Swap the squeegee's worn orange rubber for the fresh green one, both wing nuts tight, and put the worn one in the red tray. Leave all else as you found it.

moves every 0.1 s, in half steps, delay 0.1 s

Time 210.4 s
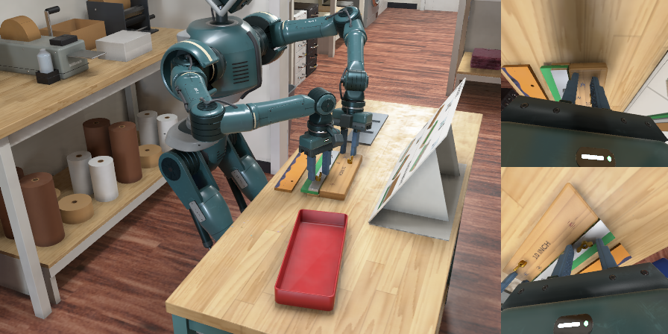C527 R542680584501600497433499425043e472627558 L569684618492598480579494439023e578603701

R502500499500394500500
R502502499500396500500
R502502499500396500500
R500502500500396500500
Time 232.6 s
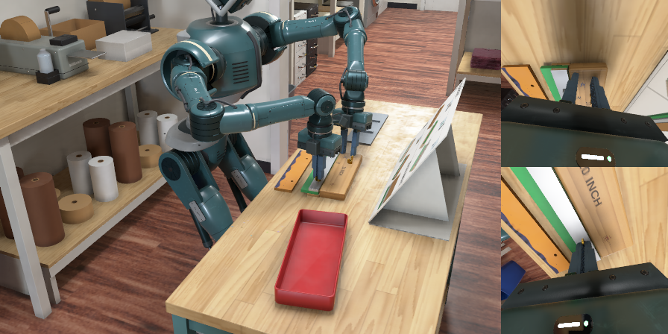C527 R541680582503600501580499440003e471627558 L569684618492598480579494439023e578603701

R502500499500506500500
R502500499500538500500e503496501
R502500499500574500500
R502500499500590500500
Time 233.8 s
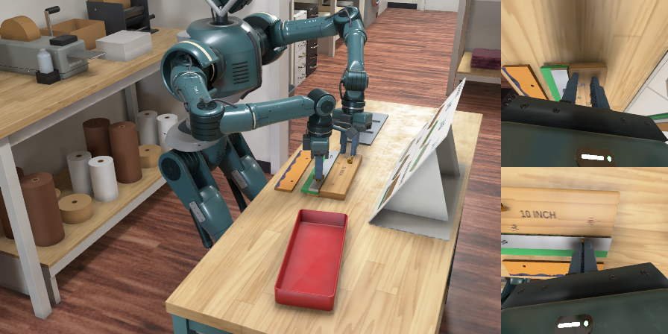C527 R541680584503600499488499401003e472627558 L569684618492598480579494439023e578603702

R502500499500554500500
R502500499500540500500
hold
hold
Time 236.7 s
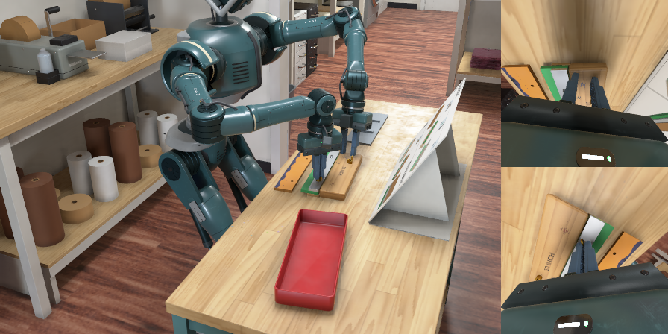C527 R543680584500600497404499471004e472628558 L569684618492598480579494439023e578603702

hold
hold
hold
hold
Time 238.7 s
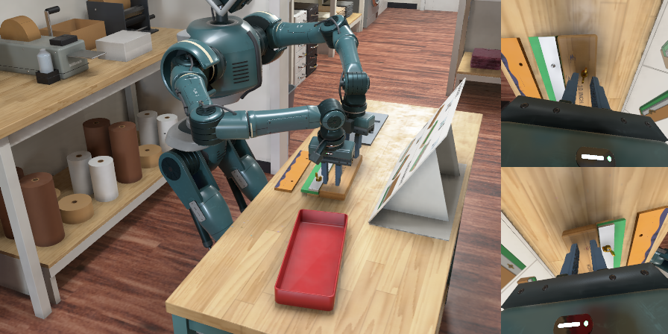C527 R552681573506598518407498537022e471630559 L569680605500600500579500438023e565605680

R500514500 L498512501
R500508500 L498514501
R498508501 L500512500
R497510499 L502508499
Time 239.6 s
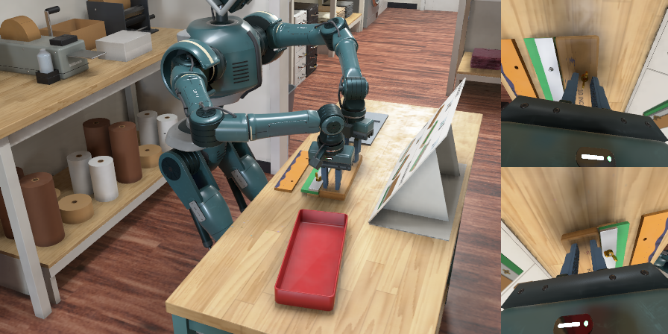C527 R552682573506598518407499537022e471631559 L568683605500600500579500438016e565606680

L502500499
hold
hold
hold
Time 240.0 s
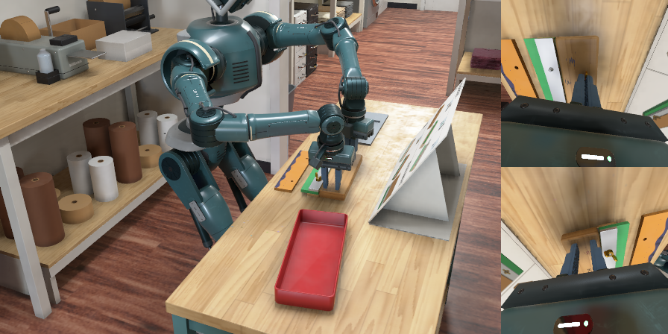C527 R552682573506598518407499537022e471631559 L569683605500600500579500438003e565606680

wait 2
L498492501
L495486503
L489484510
L482488517
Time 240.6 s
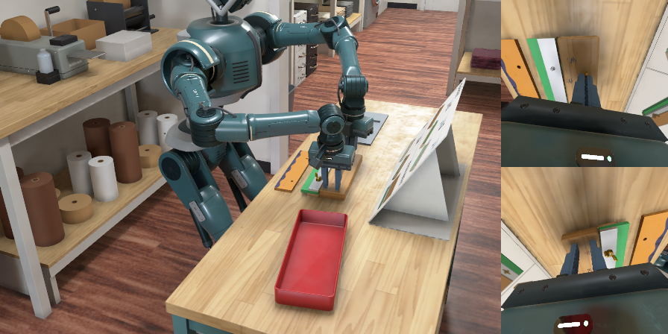C527 R552682573506598518407499537022e471631559 L567680606500600500579500438003e566604681

L476492520
L471496522
L468498526
L470502525
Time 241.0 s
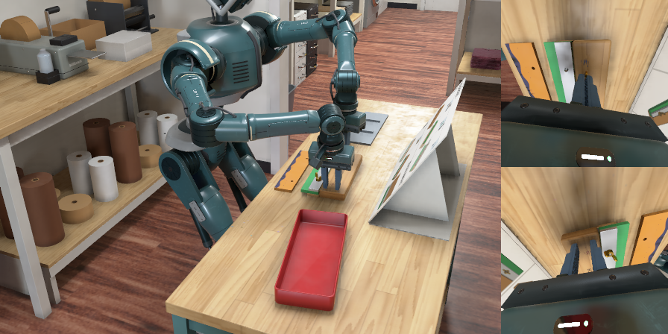C527 R552682573506598518407499537022e471631559 L562679611500600500579499438003e568599685

L477506517
L485506511
L490506507
L493506503
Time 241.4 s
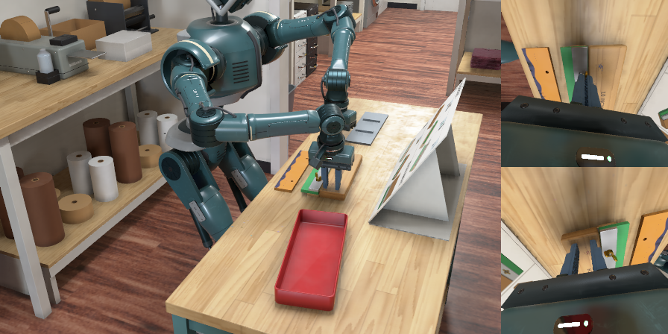C527 R552682573506598518407499537022e471631559 L557680615500600500579500438003e568598687

L496504502
hold
hold
L500502500
L498502501
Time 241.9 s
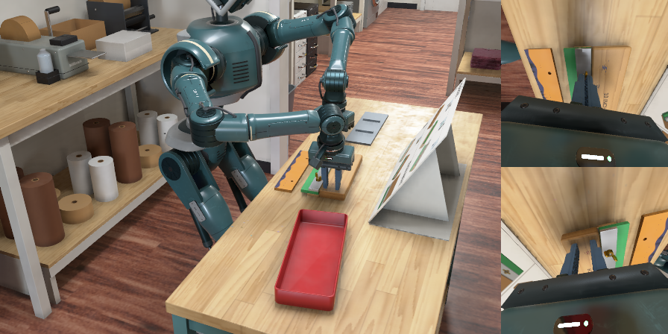C527 R552682573506598518407499537022e471631559 L556680615500600500579500438003e569598687

L498504501
L498504501
L500504500
L500506500
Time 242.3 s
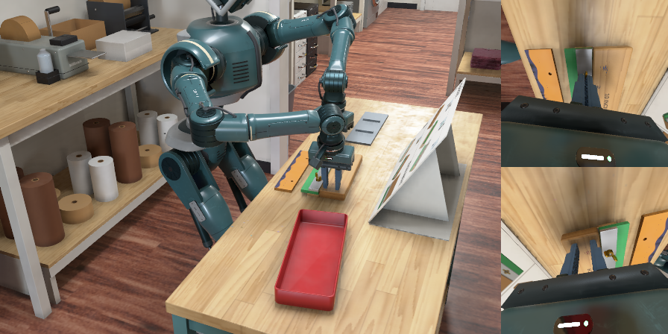C527 R552682573506598518407499537022e471631559 L556681615500600500579500438003e569598687

hold
hold
hold
hold
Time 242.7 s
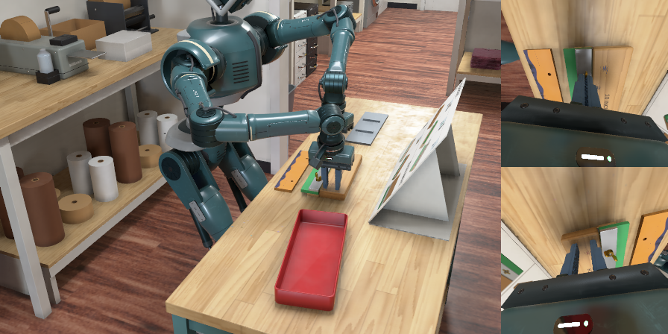C527 R552682573506598518407499537022e471631559 L556682615500600499579500438003e569598687

L500502500
L500504500500506500500
L500504500500542500500
L500504500500580500500
L500504500500596500500
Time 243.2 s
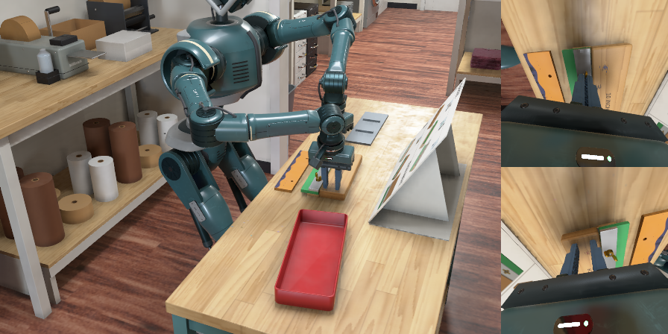C527 R552682573506598518407499537022e471631559 L556682615500600499564499423003e570600687

L501504502500600500500
L500504500502600499500
L500504500502600499500
L500504500500600500500
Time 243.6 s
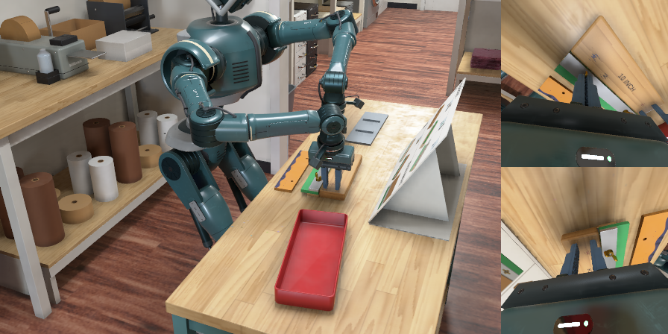C527 R552682573506598518407499537022e471631559 L554682616500600500496500400003e571604688

L500504500500602500500
L500504500500602500500
L500504500500600500500
L498504501500600500500
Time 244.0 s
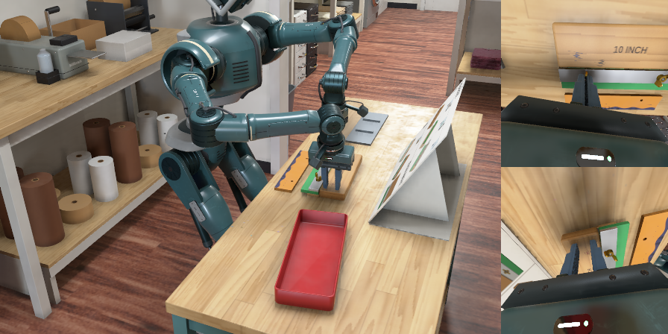C527 R552682573506598518407499537022e471631559 L554682618500600500422500437003e572607689

L500504500500600500500
L500504500500602500500e502508499
L501504502500602500500
L501504502500600500500
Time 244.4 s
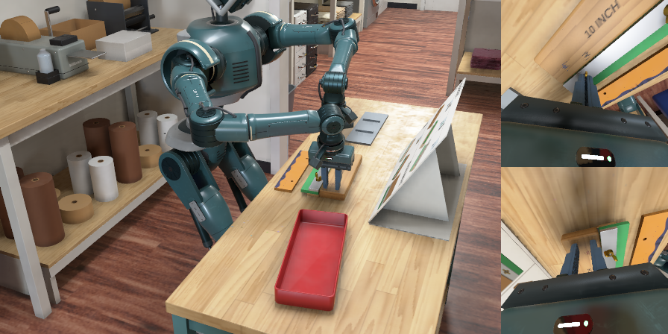C527 R552682573506598518407499537022e471631559 L555682619500600500400500498003e573609689

L501504502500600500500
L501504502500600500500
L501504502500600500500
L501504502500600500500
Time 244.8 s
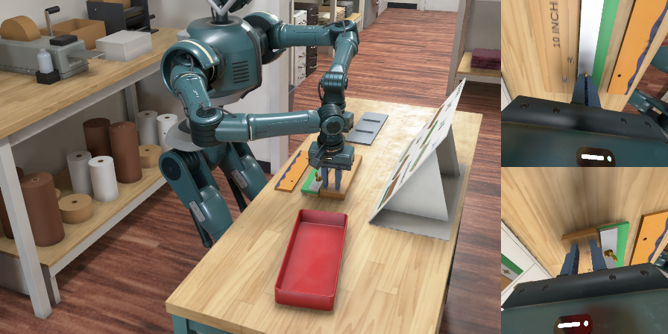C527 R552682573506598518407499537022e471631559 L557682620500600500431500573003e574611689

L501504502500600500500
L501504502502600499500
L499504503502600499500
L500504500502600499500
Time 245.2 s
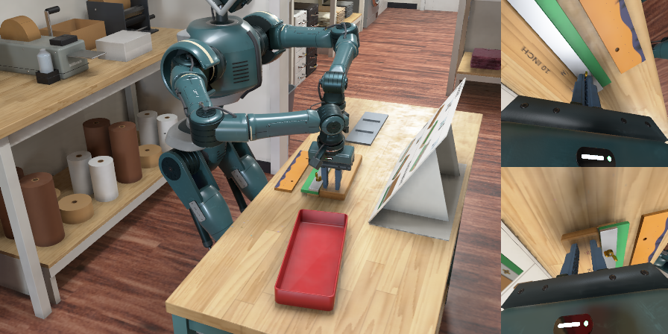C527 R552682573506598518407499537022e471631559 L558682619500600500499500600003e574613690

L500502500502602499500
L498504501502602499500
L498504501500600500500
L498504501500600500500e501500502
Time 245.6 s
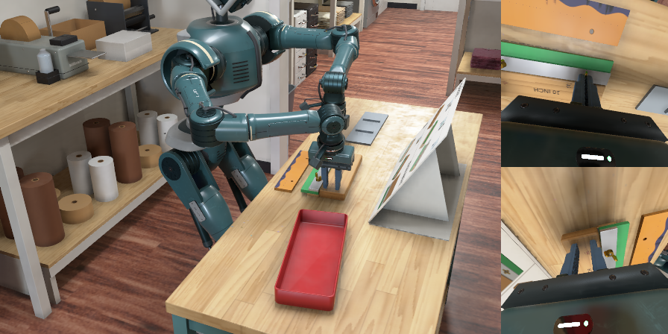C527 R552682573506598518407499537022e471631559 L559682617500600500560500580003e574615690

L498502501500594500500
L498502501502560499500
hold
hold
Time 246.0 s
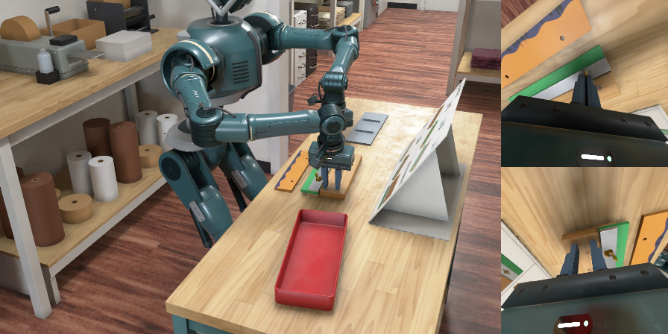C527 R552682573506598518407499537022e471631559 L558682616501600500593499537003e574614690

hold
L498502501500500500540
hold
hold
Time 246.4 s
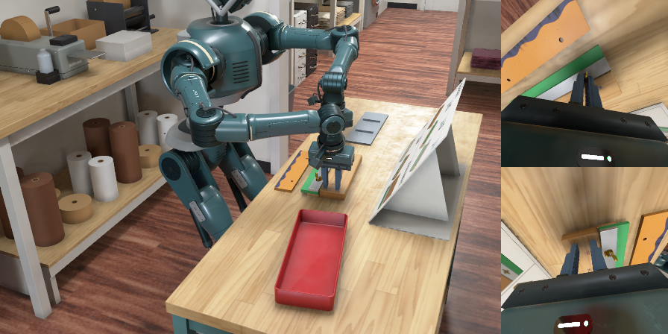C527 R552682573506598518407499537022e471631559 L558682617501600500593499537015e574615690

hold
hold
hold
hold
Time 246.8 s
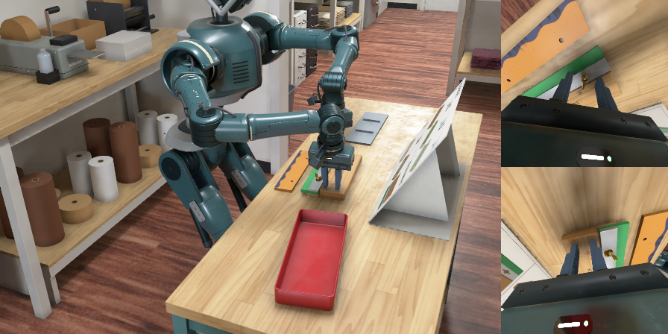C527 R552682573506598518407499537022e471631559 L558682617501600500593499537043e574615690

hold
L501502497501478502500
L501500497501436502500
L502500499500406500500
L502500499499396498500
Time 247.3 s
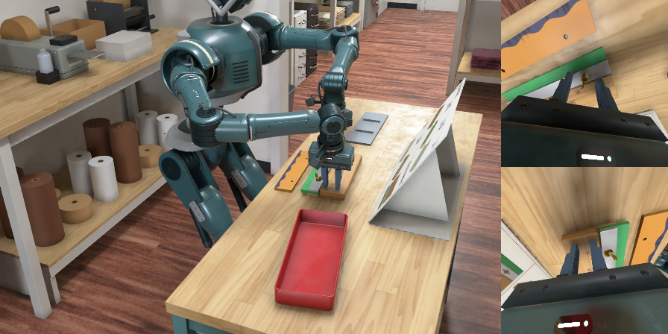C527 R552682573506598518407499537022e471631559 L558682617500600500570500571043e574614690

L500502500500396500500
L500502500500396500500
L500500500500396500500
L499500498500396500500
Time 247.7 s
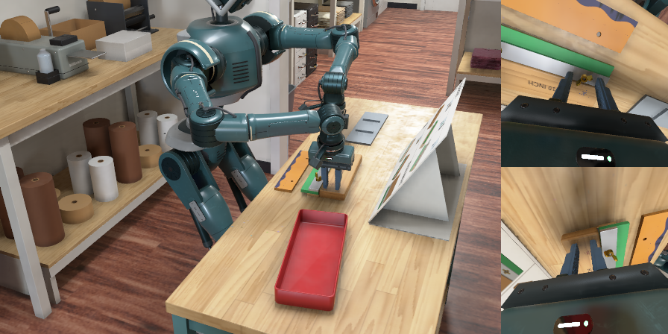C527 R552682573506598518407499537022e471631559 L558682619500600500499500600043e574613690

L499502498500396500500e497488497
L502502499500396500500
L502500499500396500500
L502500499500396500500
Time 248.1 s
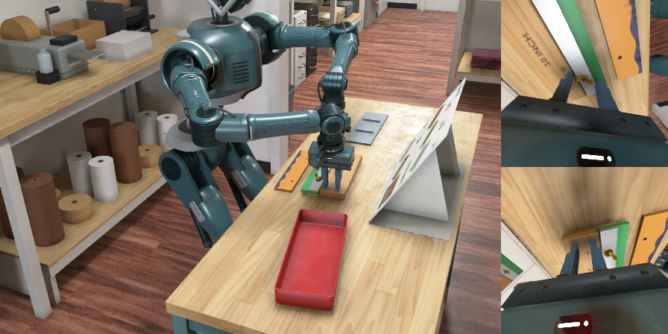C527 R552682573506598518407499537022e471631559 L556682620500600501429500570043e573611689

L501500497498396501500
L501500497498396501500
L499502498500396500500e495482498
L499502498502396499500
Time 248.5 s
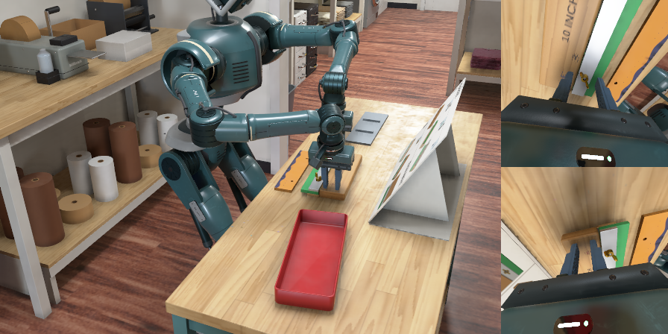C527 R552682573506598518407499537022e471631559 L555682620500600500400500509043e573609689

L501500497500418500500
L502500499500460500500
hold
hold
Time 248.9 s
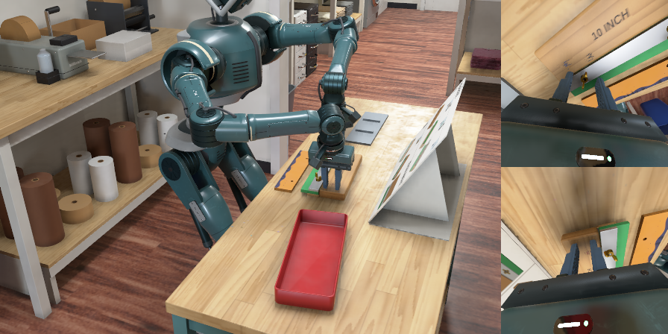C527 R552682573506598518407499537022e471631559 L554682619500600500407500463043e572607688

hold
L502500499500500500460
L502500499500500500460
L500500500500500500460
L500500500500500500466
